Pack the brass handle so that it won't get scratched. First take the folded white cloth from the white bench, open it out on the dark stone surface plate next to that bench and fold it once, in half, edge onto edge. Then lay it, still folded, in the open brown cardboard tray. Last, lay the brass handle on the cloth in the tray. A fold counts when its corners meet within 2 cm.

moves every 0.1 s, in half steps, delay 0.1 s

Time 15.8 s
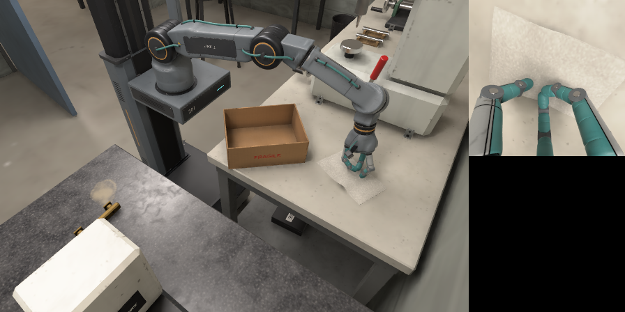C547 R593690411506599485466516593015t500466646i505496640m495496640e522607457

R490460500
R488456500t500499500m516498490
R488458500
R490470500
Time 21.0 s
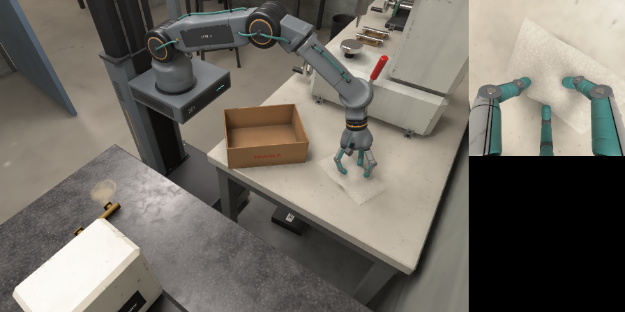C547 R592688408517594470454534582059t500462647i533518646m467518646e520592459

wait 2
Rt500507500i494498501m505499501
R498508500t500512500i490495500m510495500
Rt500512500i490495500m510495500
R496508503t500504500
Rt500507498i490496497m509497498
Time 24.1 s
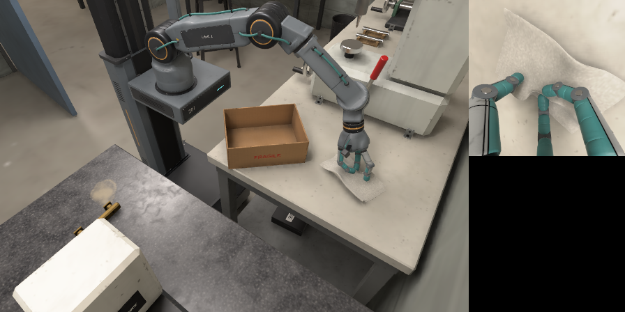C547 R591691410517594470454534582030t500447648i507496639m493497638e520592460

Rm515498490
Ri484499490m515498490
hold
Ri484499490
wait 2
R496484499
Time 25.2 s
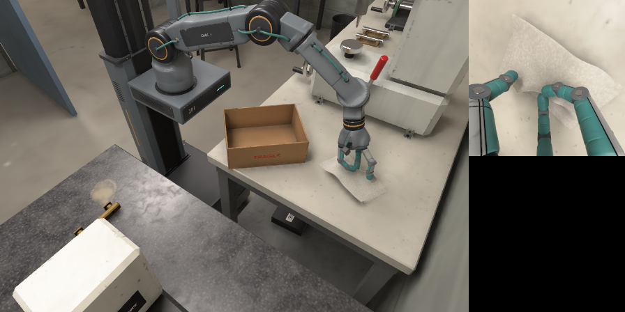C547 R590687409517594470454534582034t500440646i507496638m494496637e519590460

R489458498i484499490m515498490
R492470499
R494482499
hold
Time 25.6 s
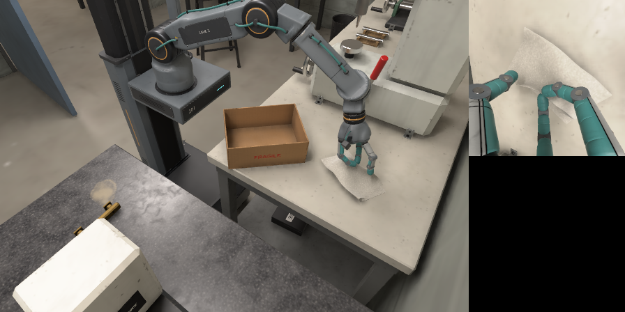C547 R589681409517594470454535582034t500440646i507496638m494496637e517585460

hold
hold
R492480499502502502500
R486462498504504501500
R479446497509506503500
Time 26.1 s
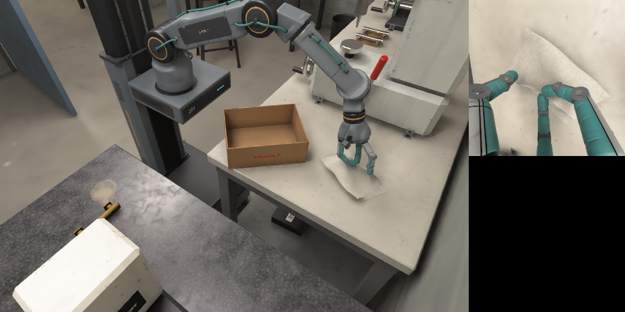C547 R588681409516594470454534582034t500440646i507496638m494496637e517584460

R475442496509508503500
R475442496511508504500
R475440496511508504500
R475440496511508504500
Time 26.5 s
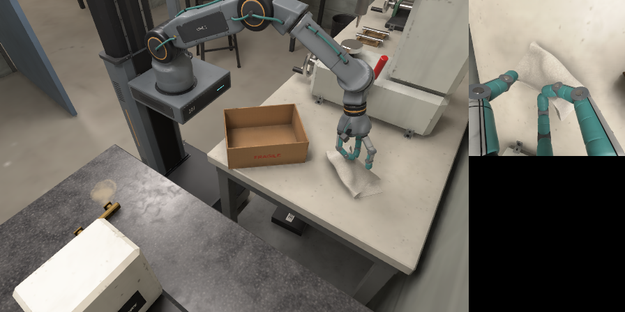C547 R585672408514595474457530585034t500440646i507496638m494496637e514579460

R475440496509508505500
R475444496509508505500
R477448496509506505500
R483462497507504503500m515499490
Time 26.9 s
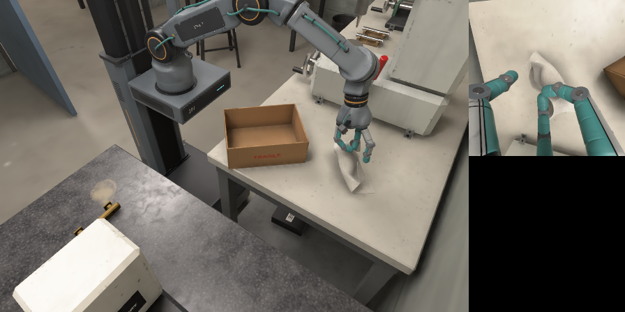C547 R581663408511597479460524589034t500440646i507496638m494496637e511575459

hold
hold
hold
hold
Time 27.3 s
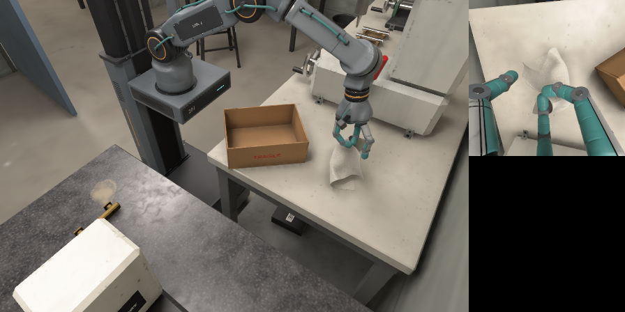C547 R579658407509598481461521590034t500440646i507496638m494496637e509573458

hold
hold
hold
R496488501502508500500
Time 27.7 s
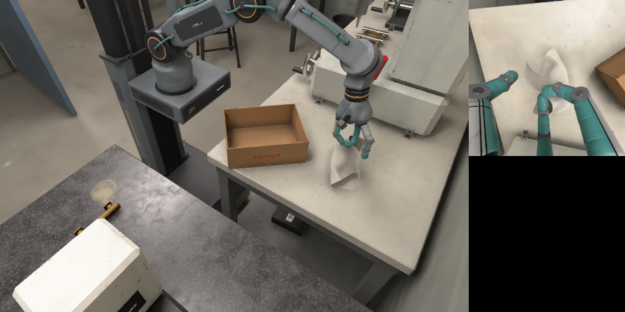C547 R579658407509598481461521590034t500440646i507496638m494496637e509573458

R494476501504514497500
R492466501504518497500
R490462502506520497500
R490460500506522497500
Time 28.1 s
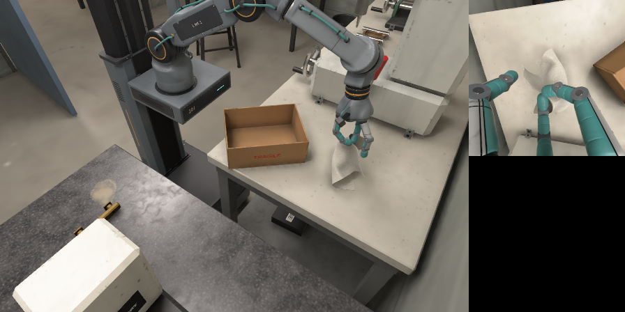C547 R579656407509598482467520592034t500440646i507496638m494496637e509572458

R490460500506522497500
R490462500506522497500
R490462500506522497500
R489462498506522497500
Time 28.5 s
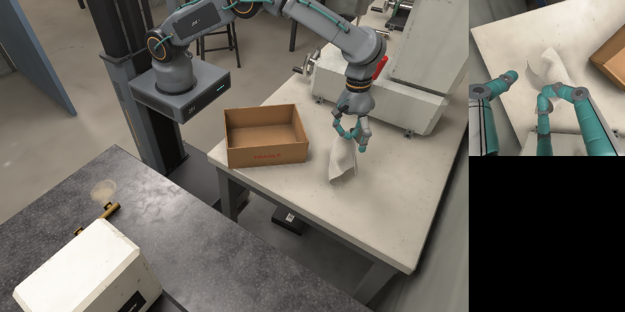C547 R577650407508598484479517596034t500440646i507496638m494496637e507570458

R488462498506524497500
R487464496506524497500
R487466496508522499500
R487466496508522499500
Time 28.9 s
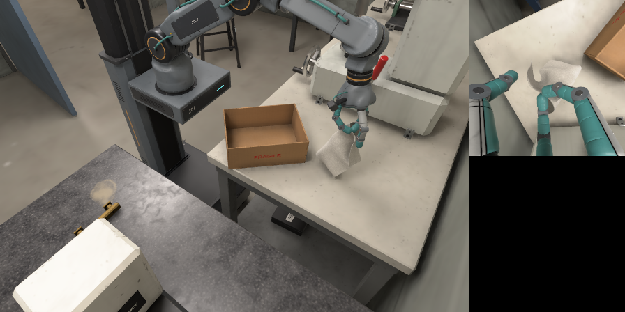C547 R576644407508599486492515599034t500440646i507496638m493496637e506568458

R487468496506522499500
R487468496506522499500
R487468496506522499500
R485468496506524499500
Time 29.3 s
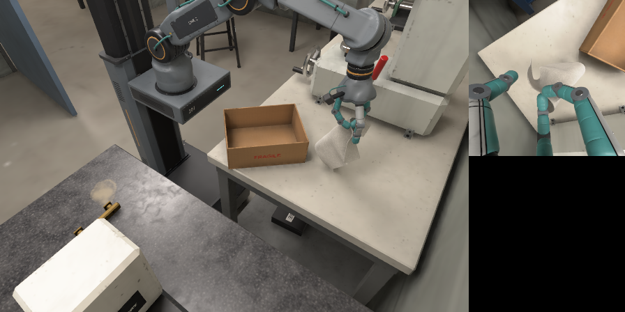C547 R574639406507599489505511599034t500440646i506496638m493496637e505568457

R485470494506524499500
R485470494506522499500
R485470494506522499500
R487470496504520499500
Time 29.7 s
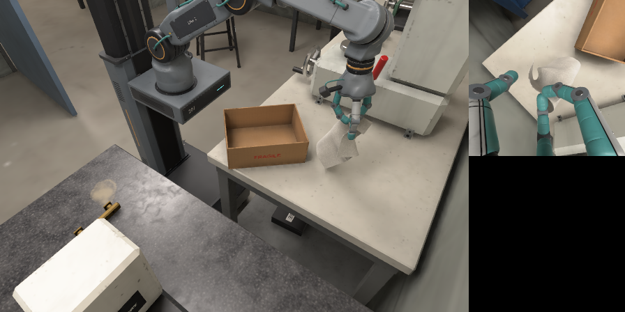C547 R572634406506599491518507598034t500440646i506496638m493495637e503567456

R487474496504518499500
R491482497504512499500
R494490499502508500500
hold
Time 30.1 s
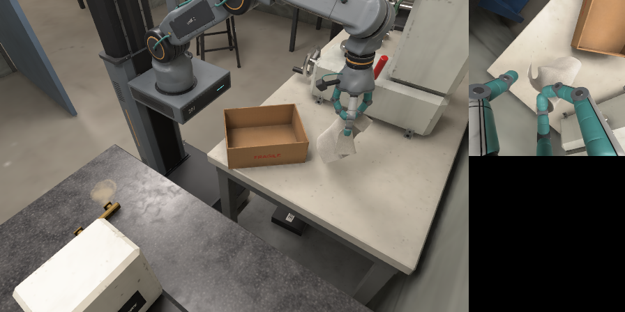C547 R570630405506600493528505596034t500440646i506496638m493495637e503567455

hold
hold
hold
hold
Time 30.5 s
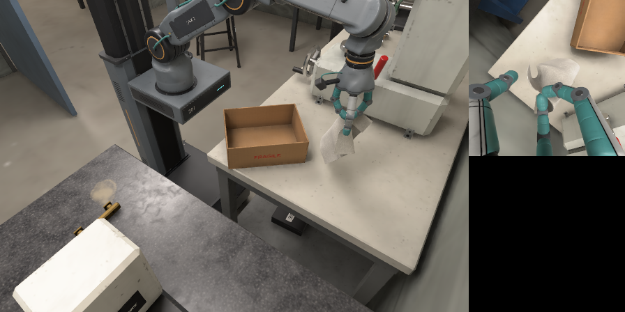C547 R570630405506600493530505595034t500440646i506496638m493495637e503567455

hold
R477484494502508500500
R454470489502518500500
R433456484502526500500
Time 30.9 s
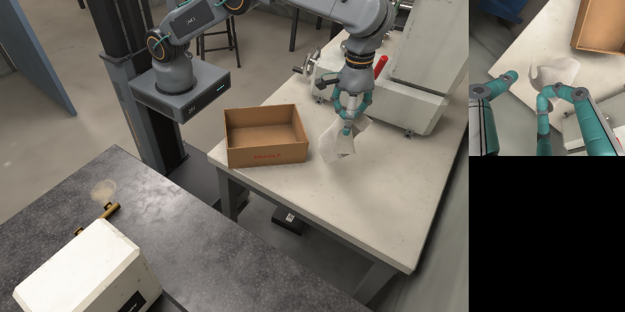C547 R570630405506600493530505595034t500440646i506496638m493495637e502567455

R422450482504532499500
R420448480504534499500i485498490
R417450477504534499500
R417454477502534500500
